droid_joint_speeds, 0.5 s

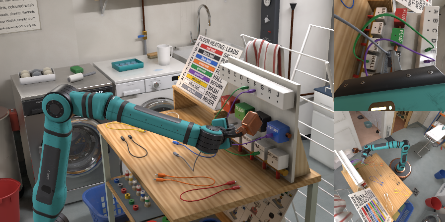R joints 47 9 98 81 73 -29, 711 -393 200, 86 46 -22, 6 34 94, 12. Camera -379 -1627 932, 50 78 -37, 83 -56 -4

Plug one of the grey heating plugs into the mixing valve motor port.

[-0.10, 0.16, -0.20, 0.01, -0.09, 0.05, 1.00]
